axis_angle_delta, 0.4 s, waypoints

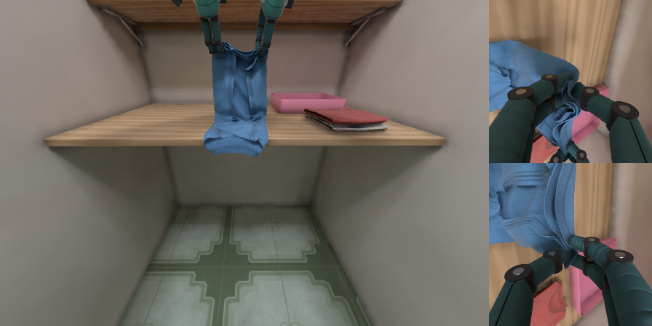R 771 -28 1020, 64 16 -75, 76 3 65, 0, tips 0 -7 146, 12 5 147, -12 4 147. L 764 101 1021, 64 -3 -76, 77 3 64, 0, tips 0 7 145, 12 -5 147, -12 -7 146. Base. Head 2 28. Camera 189 3 953, 88 3 -47, 3 -100 0

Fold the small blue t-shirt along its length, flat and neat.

right position: 0.4 0.1 0.0; rotation: -0.01 -0.96 -0.29 0.3; thumb: 0.0 1.9 -1.0; index: 0.0 -1.6 -0.8; middle: 0.0 -1.4 -0.7
left position: 0.5 0.0 -0.1; rotation: -0.01 -1.00 0.03 0.9; gripper: 0.0; thumb: 0.0 -1.5 -0.8; index: 0.0 1.4 -0.7; middle: 0.0 1.1 -0.5
base: 0.1 0.0 0.0
head: -0.1 0.0
